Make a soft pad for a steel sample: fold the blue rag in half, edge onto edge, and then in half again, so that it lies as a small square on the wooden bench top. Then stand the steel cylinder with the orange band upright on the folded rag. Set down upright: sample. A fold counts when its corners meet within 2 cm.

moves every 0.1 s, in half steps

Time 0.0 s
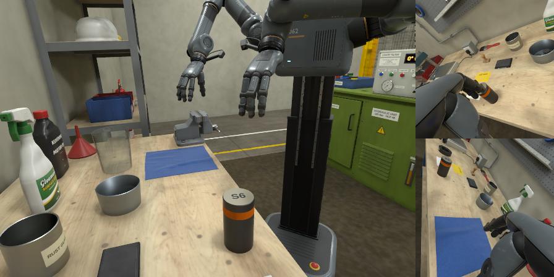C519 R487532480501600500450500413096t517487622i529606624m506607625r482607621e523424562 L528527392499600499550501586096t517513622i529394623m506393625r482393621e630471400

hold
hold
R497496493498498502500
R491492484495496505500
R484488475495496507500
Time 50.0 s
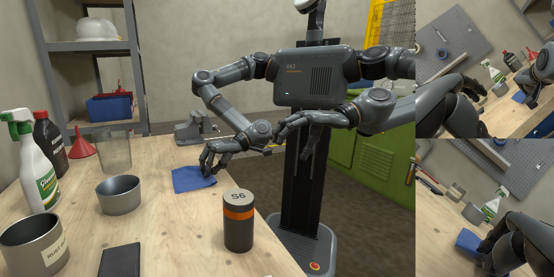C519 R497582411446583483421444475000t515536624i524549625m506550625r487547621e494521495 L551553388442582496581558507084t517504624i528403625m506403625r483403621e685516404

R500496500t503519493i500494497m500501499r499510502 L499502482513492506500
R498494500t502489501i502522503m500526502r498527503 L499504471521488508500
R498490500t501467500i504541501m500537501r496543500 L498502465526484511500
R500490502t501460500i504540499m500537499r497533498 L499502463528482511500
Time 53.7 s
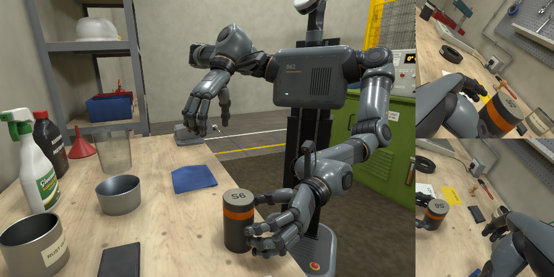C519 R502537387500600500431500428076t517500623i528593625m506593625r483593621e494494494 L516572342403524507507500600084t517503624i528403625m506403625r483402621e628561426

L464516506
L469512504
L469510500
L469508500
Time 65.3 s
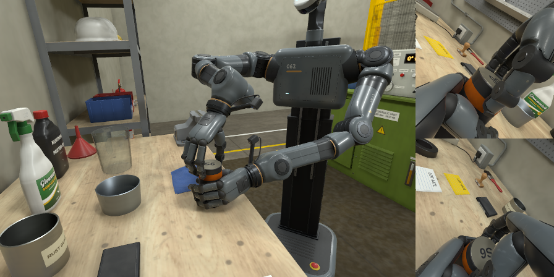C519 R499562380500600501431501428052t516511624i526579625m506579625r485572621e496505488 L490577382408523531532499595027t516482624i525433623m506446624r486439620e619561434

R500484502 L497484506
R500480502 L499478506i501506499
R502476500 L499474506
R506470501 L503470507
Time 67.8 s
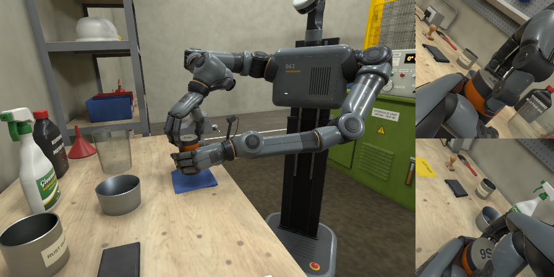C519 R483553409501600500420501440052t516511624i526579625m506579625r485572621e487497514 L475568413414522546548500588027t516483624i525432624m506447624r486441620e614559436

R502516511e499506508 L501516514e493498503
R506512503e500506500 L503512507e496498501
R506506501e501504496 L505508505e496498499
R506504503e500504498 L505504507e498498498
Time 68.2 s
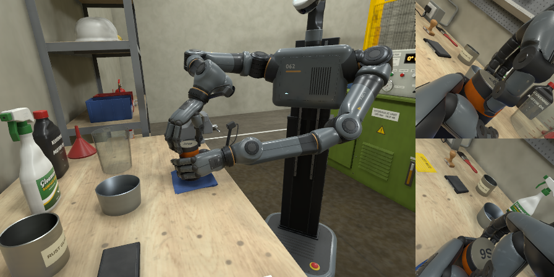C519 R483558409501600500419501441052t516511624i526579625m506579625r485572621e487498515 L475572413415522547548499588027t516483624i525432624m506447624r486441620e613559438

R506502503t506535492e500504498 L503502507e496496497
R506502503e500504498 L503502505t504483499i501507499m500504499r500504499e496498499
R506502501e501504496 L503502505e498498500
R506502501e501504496 L505502505e498500500
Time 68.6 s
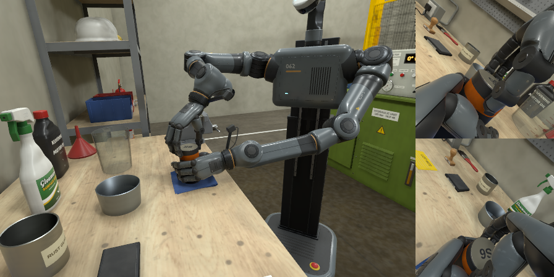C519 R483560409500600500419500441052t516511624i526579625m506579625r485572621e487499515 L475575413415522547549500587027t517483624i525432624m506446624r486440620e612559439

R506498501e500502498 L505498505e498500498
Re500502498 L503498505497498495500e499498496
Le499500496
R504496503500500500500
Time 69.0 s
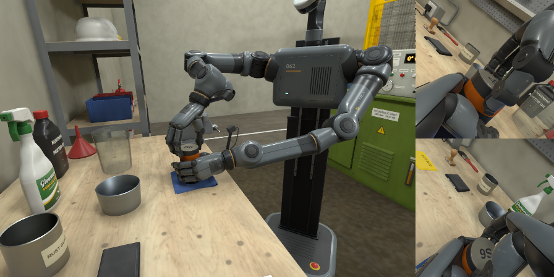C519 R483560409500600500420500441052t516511624i526579625m506579625r485572621e487500515 L475575413415522547548500588027t517483624i525432624m506446624r486440620e612559440

hold
hold
R504504501t504527495i499484497m500490497 L501502504t503487499i501505499m500504498r500503499
Rt501509499i500495499m500496499 Lt501496500i500502500m500501500r500501500
Rt501500500i500501500m500501500r500501500 Lt500501500i500499500m500499500r500499500
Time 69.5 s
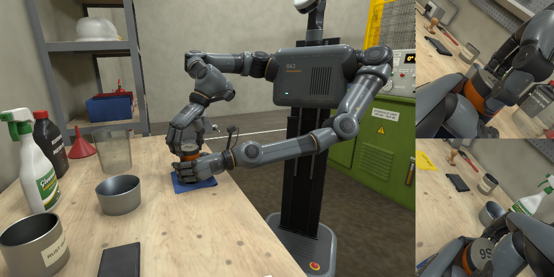C519 R484560409500600500420500440053t516510623i526579625m506579625r485572621e487500514 L475575413415522547548500588028t517483624i526431624m506446624r486439620e612559440

Rt500499500i500502500m500502500r500502500 Lt500501500i500499500m500499500r500499500
Rt501500500i500503500m500503500r500503500 Lt500501500i500499500m500498500r500499500
Rt501500500i500503500m500503500r500503500 Lt501501500i500499500m500498500r500498500
Rt501497500i501506500m500505500r499507500 Lt501503500i500495501m500493500r500495500
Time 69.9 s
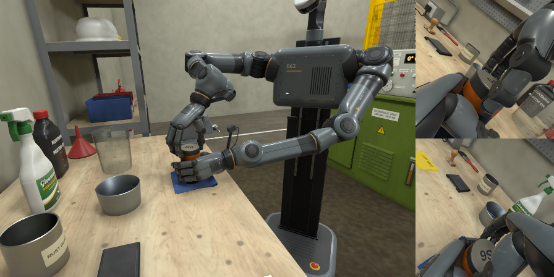C519 R484560409500600500420500440059t516507623i527582625m506582625r485575621e487500514 L475575414415522547548500588035t516487624i526428624m506443625r486437621e612559440

Rt501492500i501510500m500510500r499514500 Lt501506499i501487500m500481499r499488500
Rt501489500i501511500m500511500r499516500 Lt501511499i502480500m500476500r498483500
Rt500494500r499513500 Lt501516499i502475499m500476500r498480501
Rt500499500i500503500 Lt500515500i503473497m500478501r499483501
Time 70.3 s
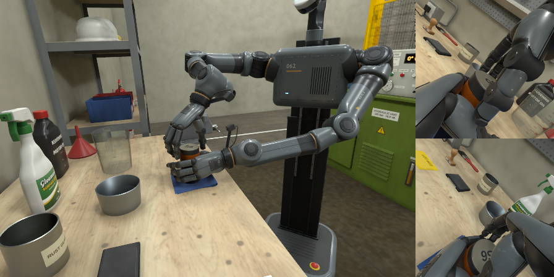C519 R484561409500600500420500441080t517497623i528593625m506593625r483591621e487500514 L475575414415523547548500588069t517499623i528407625m506419625r484419621e612559440

Rt500502500 Lt500513499i501486498m500479500r498482500
Rt500502500 Lt500510498m500482500r498481499
L500502498t500507497i500503501m500489499
Lt500505498
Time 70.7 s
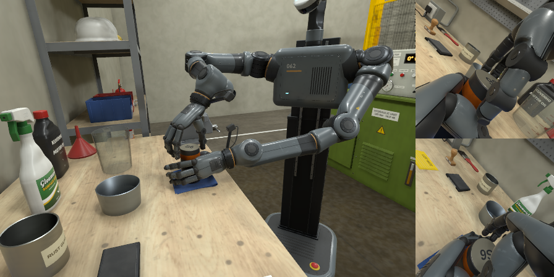C519 R484561409500600500420500441079t517499623i528594625m506594625r483594621e487500514 L475575414415524546548500588096t517514621i529396624m506396625r482396621e612559440

Lr500498500
R500498502 Lt500501500
R500498502 Lt500499500
hold
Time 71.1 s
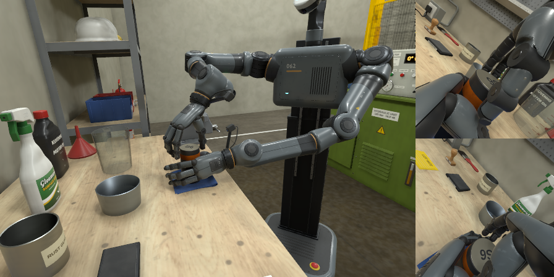C519 R484561410500600500420500441078t517499623i528594625m506594625r483594621e487500514 L475575414415524546548500588096t517517620i529397624m506394624r482394621e612559440

L500500500t500497501
Lt501495502
Lt501494502
hold
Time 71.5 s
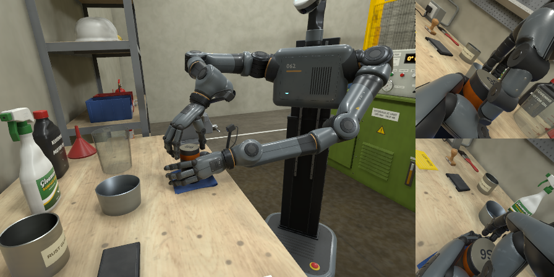C519 R484561409500600500420500441078t517499623i528594625m506594625r483594621e487500514 L475575414415524546548500588096t517512622i529397624m506394624r482394621e612559440

Lt500497501
Li500498499
R500500500 L500500500t499501500
Lt499503499
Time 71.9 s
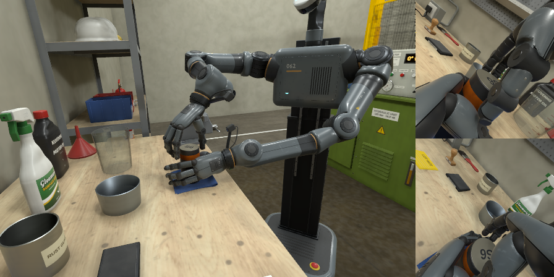C519 R484561409500600500420500441078t517499623i528594625m506594625r483594621e487500514 L475575414415524546548500588096t517510623i529398625m506394624r482394621e612559440

Lt499503499i500496499
Lt500503499i501495498
hold
Li500497499
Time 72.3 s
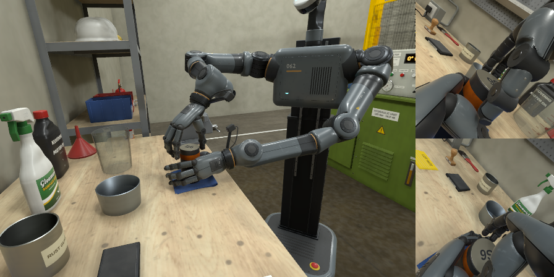C519 R484561410500600500420500441078t517499623i528594625m506594625r483594621e487500514 L475575414415524546548500588096t517513622i529397624m506394624r482394621e612559440

Li500498499
hold
hold
Lt500499500
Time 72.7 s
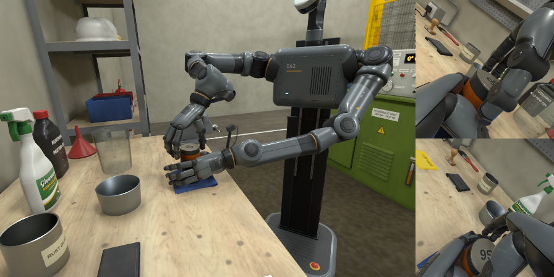C519 R484561410500600500420500441078t517499623i528594625m506594625r483594621e487500514 L475575414415524546548500588096t517513621i529395623m506394624r482394621e612559440

hold
hold
hold
hold
Lt500499500
Lt500498500
hold
Lt501497501
Lt501496501
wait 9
Lt499500500
hold
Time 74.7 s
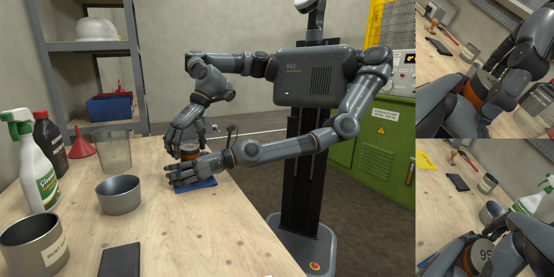C519 R484561410500600500420500441078t517499623i528594625m506594625r483594621e487500514 L475575414415524546548500588096t518507622i529395623m506394624r482394621e612559440

R500496500 L500498500
R500494500 L500494500
R500494500 L500492500
R502494500 L500494500t500503500
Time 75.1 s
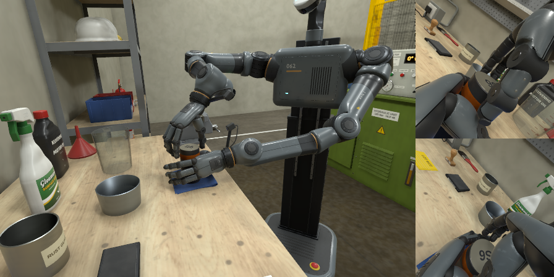C519 R484560410500600500420500441078t517499623i528594625m506594625r483594621e487500515 L475574414415524546548500588096t517507622i529395623m506394624r482394621e612559439

R502494500 L500496500t500504500
R500494500 L500494500t500504499
R500494498 L500494500
R500492498 L500494500t501501499
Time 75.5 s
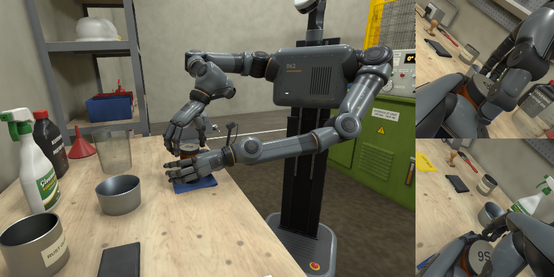C519 R484558409500600500420500441078t517499623i528594625m506594625r483594621e487499515 L475573414415524546548500588096t517512622i529395623m506394624r482394621e613559439

R500482500 Lt501500500
R500470502 Lt501499500
R502462502 Lt501498500
R502460500 Lt500497500
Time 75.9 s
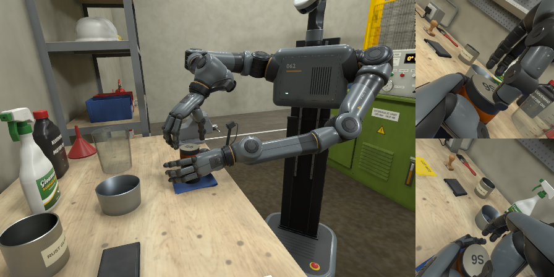C519 R484552410500600500420500441078t517499623i528594625m506594625r483594621e487498515 L475573414415524546548500588096t518510622i529395623m506394624r482394621e613559438

R499460504 Lt500499501
R496460509e502478511 Lt499502500
R494456519 Lt499503500
R493450529
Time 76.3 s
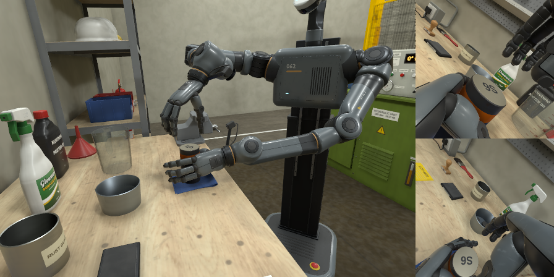C519 R483543412500600500420500441078t517499623i528594625m506594625r483594621e487493518 L475573414415524546548500588096t517512622i529395623m506394624r482394621e613559438

R491448539
R490450543 Lt500501500
R491460535
R493472525 L502500498
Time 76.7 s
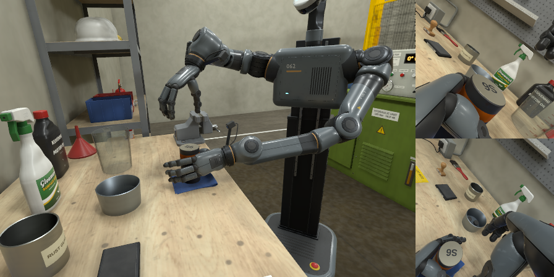C519 R481533421500600500420500441078t517499623i528594625m506594625r483594621e488489526 L475573414415524546548500588096t517514621i529395623m506394624r482394621e613559438

R496484511 L512498492t500499500
L525496484
R502500498 L534494480e538502462
L536494480
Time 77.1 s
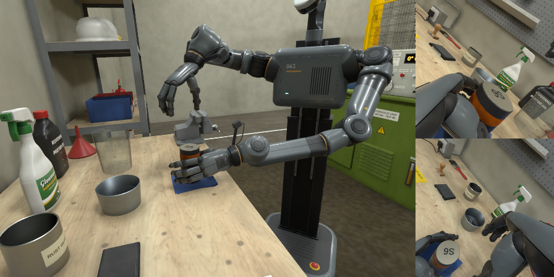C519 R481532422500600500420500441078t517499623i528594625m506594625r483594621e488488528 L481572411415524546547500588096t517513622i529395623m506394624r482394621e618560433

L534494482
L534492484t500499500
L536490482
L539488479
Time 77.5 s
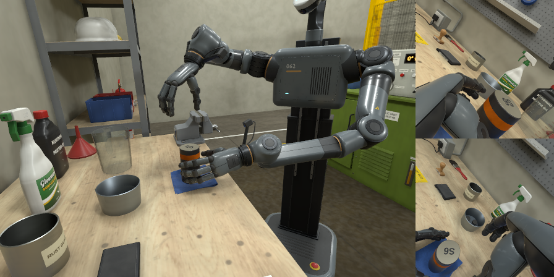C519 R481532422500600500420500441078t517499623i528594625m506594625r483594621e488488528 L488570407415524546548500588096t517512622i529395623m506394624r482394621e626560427

L550478473
L561468467
L566464463
L564464463
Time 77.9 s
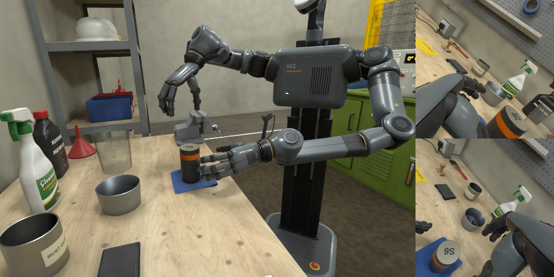C519 R481532422500600500420500441078t517499623i528594625m506594625r483594621e488488528 L501563399414524546547500588096t517512622i529395623m506394624r482394621e639557418

L552470471
L538478481
L520488491
L505496497
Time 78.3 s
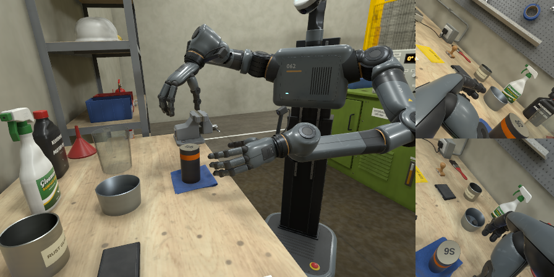C519 R481532422500600500420500441078t517499623i528594625m506594625r483594621e488488528 L508559396415524546548500588096t517512622i529395623m506394624r482394621e648553413

hold
hold
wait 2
L502498500
R502500498
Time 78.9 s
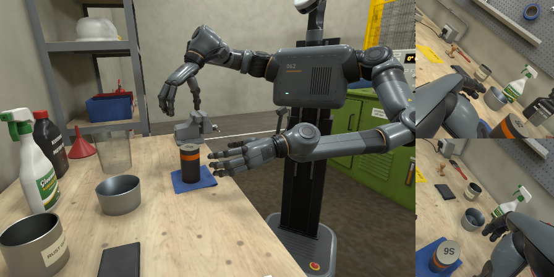C519 R481532422500600500420500441078t517499623i528594625m506594625r483594621e488488528 L508559396415524546548500588096t517512622i529395623m506394624r482394621e648552412

hold
hold
R500500500
hold
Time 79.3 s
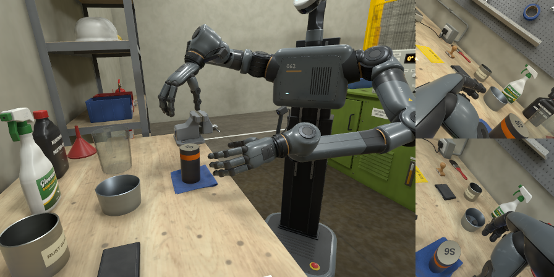C519 R481532421500600500420500441078t517499623i528594625m506594625r483594621e488489528 L508559396415524546548500588096t517512622i529395623m506394624r482394621e648552412

hold
hold
hold
hold
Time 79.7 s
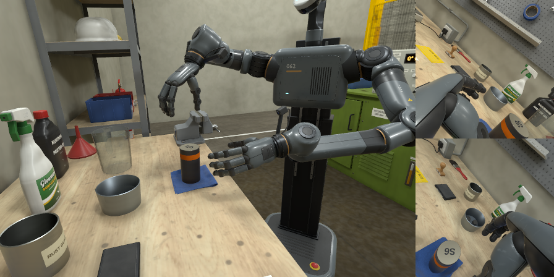C519 R481532421500600500420500441078t517499623i528594625m506594625r483594621e488489528 L508559396415524546548500588096t517512622i529395623m506394624r482394621e648552412

hold
hold
hold
hold
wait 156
done
